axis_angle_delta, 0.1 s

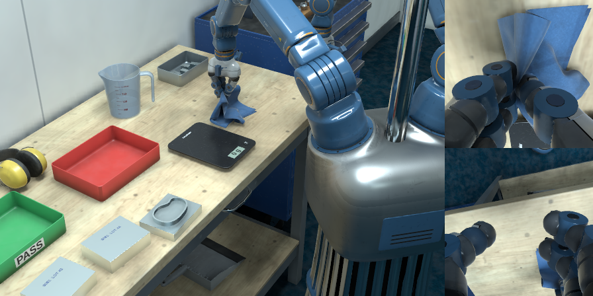R 389 60 197, 0 0 -100, -51 86 0, 40, tips 0 -32 116, 15 30 117, -15 30 118. L 537 309 82, 0 0 -100, -71 -71 0, 0, tips 0 8 118, 15 -10 121, -16 -9 120. Camera -1267 689 1093, 81 -17 -56, -21 -98 -1

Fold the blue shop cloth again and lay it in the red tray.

right position: 0.0 0.0 0.0; gripper: 4.0; thumb: 0.0 0.1 0.0; index: 0.0 0.0 0.0; middle: 0.0 0.0 0.0
left position: 1.5 1.5 -1.9; rotation: 0.24 -0.97 0.00 0.3; gripper: 0.0; thumb: 0.0 -0.7 -0.4; index: 0.0 0.4 -0.2; middle: 0.1 0.2 -0.1
